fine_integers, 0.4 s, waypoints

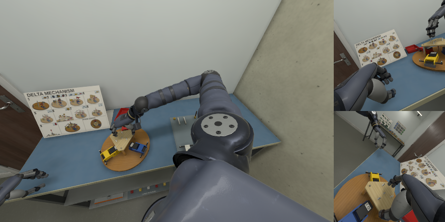R 473 -211 147, 7 8 -99, 75 65 10, 73, tips 15 4 124, 23 90 125, 6 93 125, -10 40 66, -22 39 60. L 613 144 100, -1 -47 -88, -68 65 -34, 20, tips 15 -30 124, 21 -64 126, 4 -64 125, -12 -65 122, -27 -67 110. Base. Head -55 46. Camera 97 -66 662, 40 -58 -72, -82 -57 0
47307,-21119,14686,12857,28259,1524,7319,1537,361,12430,2342,9038,12517,581,9321,12529,-961,3992,6568,-2163,3888,5973,61315,14376,10032,10466,-26875,6649,1981,1511,-2957,12440,2097,-6440,12555,407,-6436,12498,-1245,-6474,12168,-2747,-6682,10959,0,0,0,-9679,7981

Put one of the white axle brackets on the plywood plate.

36831,-27131,13547,12694,28439,1035,4732,1521,1698,12433,2337,7574,12533,627,7666,12537,-963,3985,6561,-2140,3906,5945,61253,14333,10091,10467,-26888,6649,1942,1509,-2965,12440,2093,-6408,12562,408,-6403,12522,-1249,-6530,12173,-2739,-6750,10955,-1,0,-2,-9673,7982
